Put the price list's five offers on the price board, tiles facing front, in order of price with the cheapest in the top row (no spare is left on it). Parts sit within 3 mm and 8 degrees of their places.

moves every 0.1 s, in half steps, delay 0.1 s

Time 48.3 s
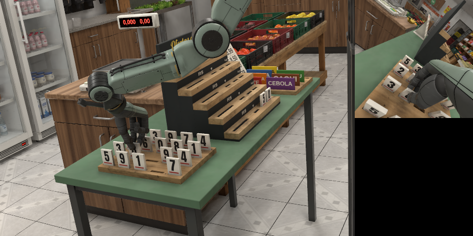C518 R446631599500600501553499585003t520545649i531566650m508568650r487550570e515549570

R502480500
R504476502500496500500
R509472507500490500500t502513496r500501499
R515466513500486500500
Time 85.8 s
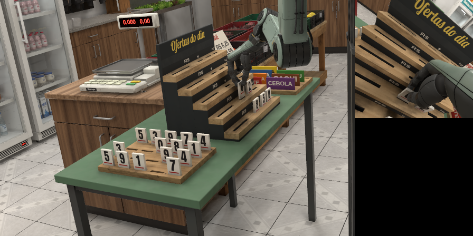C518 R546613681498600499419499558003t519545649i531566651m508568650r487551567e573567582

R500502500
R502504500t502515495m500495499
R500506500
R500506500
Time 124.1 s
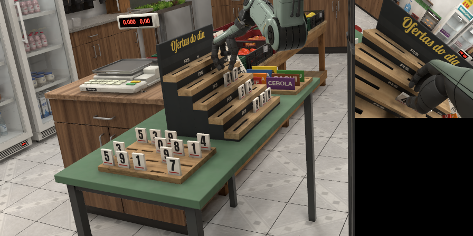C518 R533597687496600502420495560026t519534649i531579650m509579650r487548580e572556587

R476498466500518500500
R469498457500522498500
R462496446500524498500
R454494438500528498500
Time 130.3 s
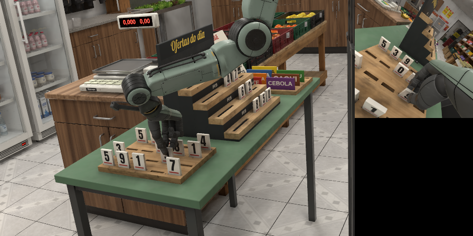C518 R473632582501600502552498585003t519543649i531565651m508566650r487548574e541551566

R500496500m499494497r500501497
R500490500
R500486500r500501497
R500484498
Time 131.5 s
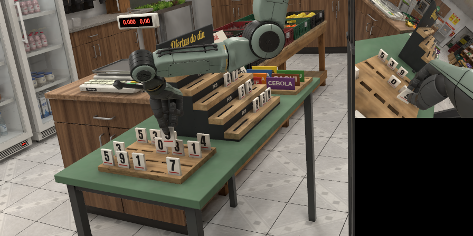C518 R477614591500600502539498592003t519543649i531565650m508566650r487552567e553555569

R535448563500476500500
R537448569502474502500
R537448571502474502500
R537450571502474500500
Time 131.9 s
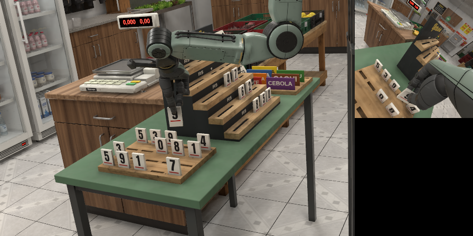C518 R485603605499600501520499598003t519543649i531565650m508566650r487552567e567557571

R535452571502474500500
R534454575502474500500
R536456577504474502500
R538462579504474502500
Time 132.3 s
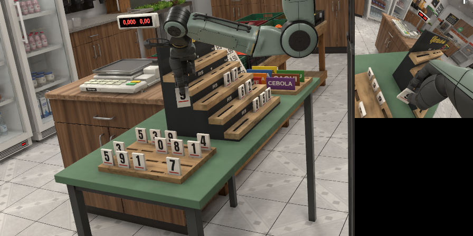C518 R492592621498600501501499600003t519543649i531565650m508566650r487552567e577557570

R538466579502476500500
R536472577502476500500
R534476577504474502500
R532478575504476502500
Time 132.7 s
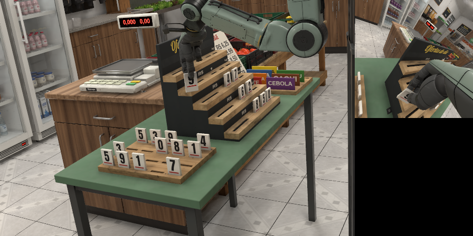C518 R500586638498600501481499598003t519543649i531565650m508566650r487552567e581557567

R534480575502476500500
R536486577502476500500
R536490577502478502500
R536494579502478502500
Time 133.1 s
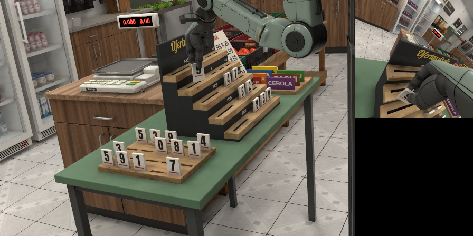C518 R508583655497600501464498593003t519543649i531565650m508566650r487552567e577557567

R536496581502476500500
R537500585502474500500
R537502587502474500500
R539504586502476500500
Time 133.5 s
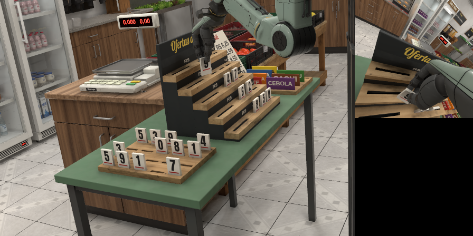C518 R515582673497600500446498584003t519543649i531565650m508566650r487552567e571557577

R539504586502476500500
R537506585502474500500
R535506583502474500500
R534506579502478500500
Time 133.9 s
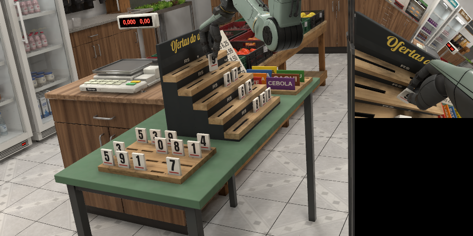C518 R523584692497600500430497572003t519543649i531565650m508566650r487552567e568554593

R532504573502480500500
R528504561502480502500
R523504552502482502500
R518506538500486500500
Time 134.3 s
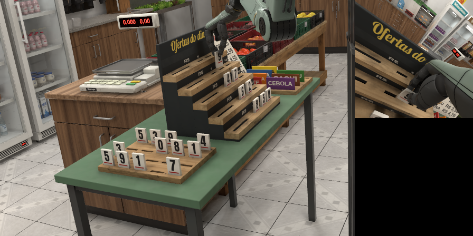C518 R530585707496600501420496560003t519543649i531565650m508566650r487552567e569550608

R513506529500488500500
R506506518502490500500
R503506506502494500500
R500504502
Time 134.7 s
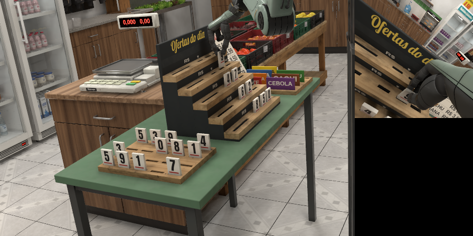C518 R531587711496600500416496554003t519543649i531565650m508566650r487552567e570548614

hold
hold
R498500500500502498500
R496502500
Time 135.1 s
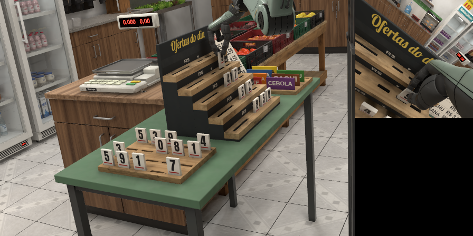C518 R531587711496600500416496554003t519543649i531565650m508566650r487552567e569548614

R496504498500504498500
R496504498
hold
R500500500500502500500
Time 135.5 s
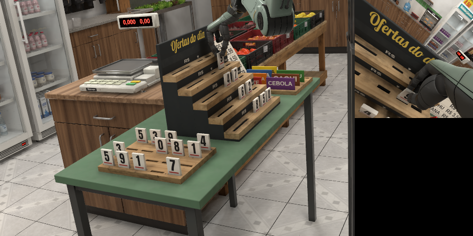C518 R530588711497600500417497556003t519543649i531565650m508566650r487552567e569548613

hold
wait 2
R502500500
hold
R502502500
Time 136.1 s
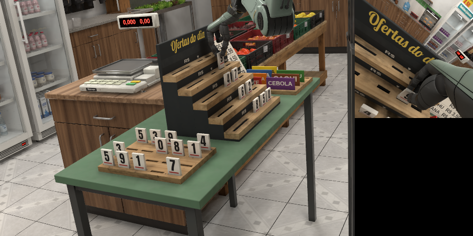C518 R531588711497600500418497557003t519543649i531565650m508566650r487552567e569548613

R500504500
R500506500
R500506500
R500506500
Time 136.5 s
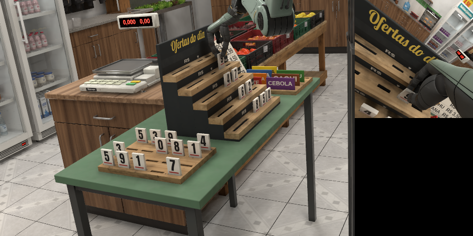C518 R531589711497600500418497556003t519543649i531565650m508566650r487552567e569548613

R500506500
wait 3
Rt501507498i499496499m500497499
Rt499500500i500499500m500499500
Rt500499500i500501500m500501500
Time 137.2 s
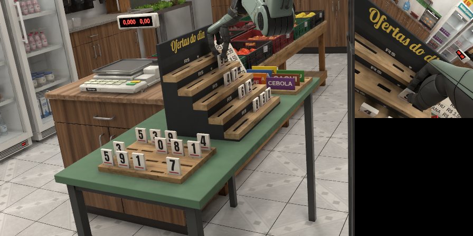C518 R531590711497600500418497557004t519543649i531565651m508566650r487552567e569548613

hold
Rt500500499i500501500m500501500
Rt500499500i500502500m500501500
Rt500497500i500503500m500503500
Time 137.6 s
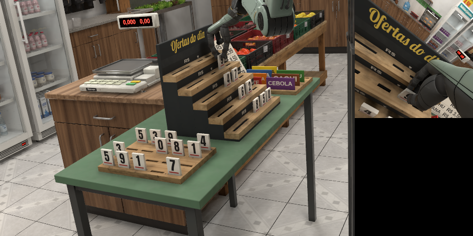C518 R531590711497600500418497557007t519541649i531566651m508568650r487552567e569548613

hold
Rt500499500i500504500r500498504
Rt501502500m500501500r500497507
R500498500r500498509
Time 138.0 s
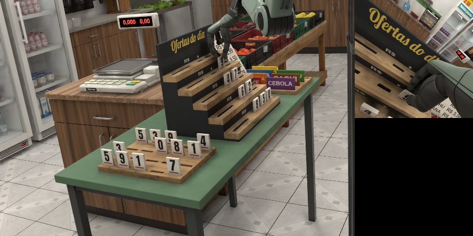C518 R531590711497600500418497557012t519539649i531570651m508571650r487550569e569548613

R500496500r500499507
R500490500t500501500i500500499
R500486498r500500503
R502482498
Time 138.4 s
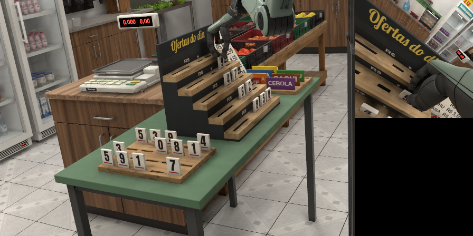C518 R531588711497600500418497557011t519541649i531571650m508571650r487549578e569548613

R502480498
R502484500
hold
hold
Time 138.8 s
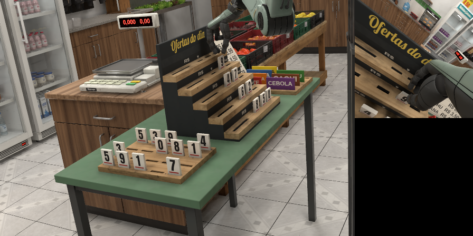C518 R531585711497600501418497557011t519541649i531571650m508571650r487549579e569548613

hold
R498496496500502502500t500497500i500503500m500504500
R495494492500506502500t500493500i500507500m500507500
R490494483500510500500t500492500i500508500m500508500
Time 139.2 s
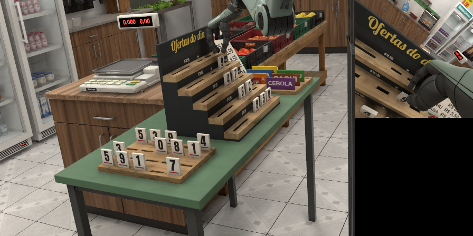C518 R531584710496600501419497558017t519538649i531574650m508574650r487549579e569548612

R483494474500512500500
R476496462500514500500
R471494453500514500500
R466494441500516500500
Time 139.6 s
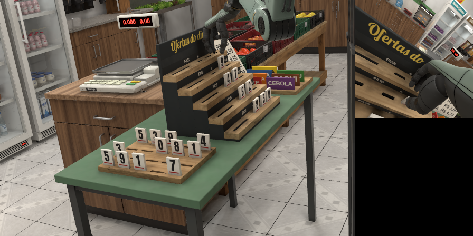C518 R526583702496600501425496566028t519533649i531580650m508580650r487549579e568552603

R461496434498518500500
R458498424498520500500
R453496418498522502500
R451496417500522502500
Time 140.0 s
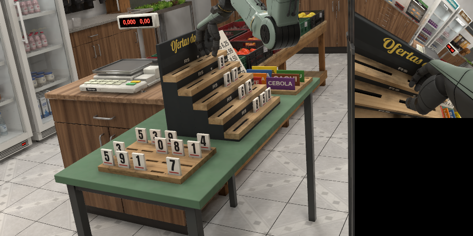C518 R517582686496600501437497577028t519533649i531580650m508580650r487549579e568555588

R449496417500520500500
R447500419498522500500
R446502423498522502500
R446504425498522502500
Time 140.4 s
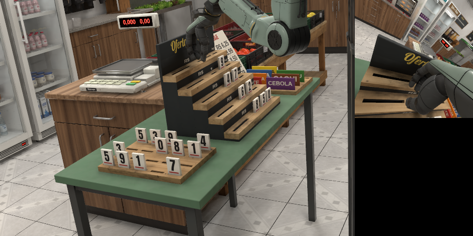C518 R506582668496600502451496587028t519533649i531580650m508580650r487549579e570557576

R448506425498522502500
R446506427498522502500
R444506427498524500500
R442508427498524500500
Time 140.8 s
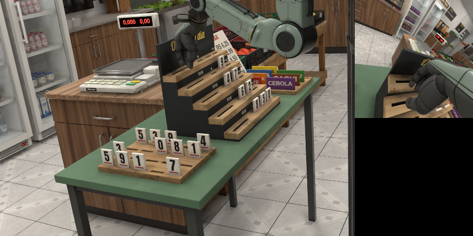C518 R494583652495600502467496594028t519533649i531580650m508580650r487549579e573557572

R440510428498524502500
R439512430496524502500
R437510432496524502500
R433512434498524500500
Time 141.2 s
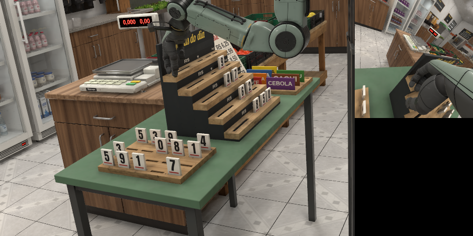C518 R481585636494600503486496599028t519533649i531580650m508580650r487549579e567557574

R431512437498524500500
R427512439496524500500
R424512441496524502500
R422514442498524502500
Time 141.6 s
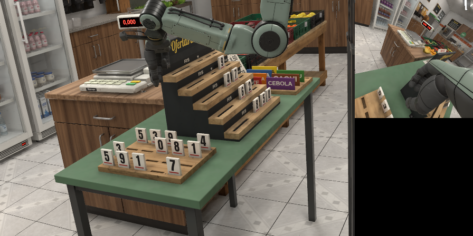C518 R465588622494600503505497600028t519533649i531580650m508580650r487549579e552555575

R424514443498524500500
R422514446498522500500
R420516448498522500500
R422516450498524502500
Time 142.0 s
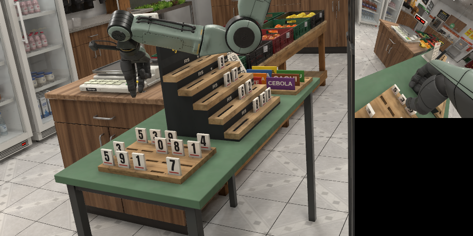C518 R448592610495600504523497597028t519533649i531580650m508580650r487549579e532548573

R427516451498524502500
R433516455498520502500
R441516456498518502500
R450516461498518502500
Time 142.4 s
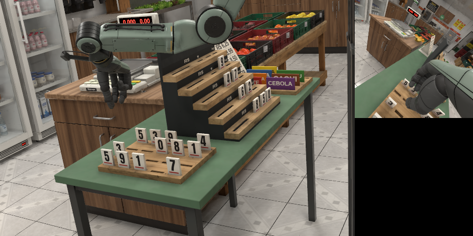C518 R433595600494600505539497592028t519533649i531580650m508580650r487549579e513537569

R456516466498516500500
R465514475498514500500
R474512483498512502500
R485510489498510502500
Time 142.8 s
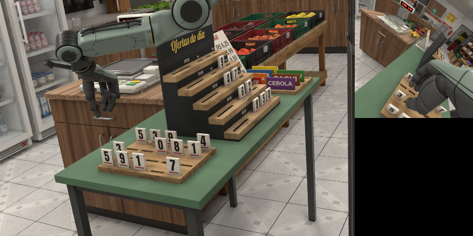C518 R425599594494600505550498587028t519533649i531580650m508580650r487549579e500526567

R495508492498508500500
hold
R500502500
hold
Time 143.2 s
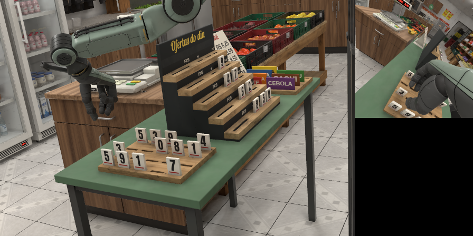C518 R424600593495600505553499585028t519533649i531580650m508580650r487549579e497523567

hold
hold
R500508500e500508500
R500522500e500522500
R500536500e500536500
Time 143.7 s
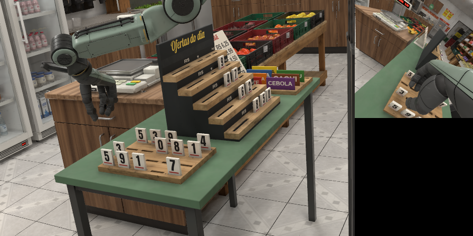C518 R424602593494600505553499585028t519533649i531580650m508580650r487549579e497525567

R500548500e498540500
R500554500e496538498
R500546500e498538498
R498540500e500540500
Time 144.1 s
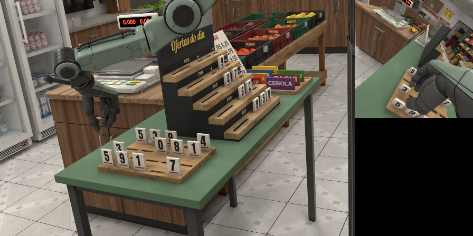C518 R424612593495600505553499585028t519533649i531580650m508580650r487549579e496533567

R500540500e500542500
R500540500e502542500
R500540500e502542500
R500538500e502544500
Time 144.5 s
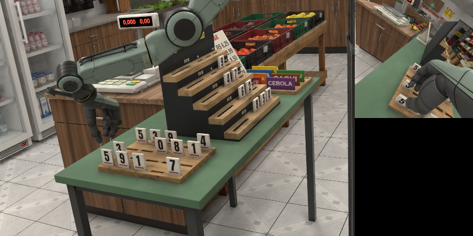C518 R424621593494600505553499585028t519533649i531580650m508580650r487549579e496542567

R500528500e506548499
R500514500e506532499
Re502508500
hold
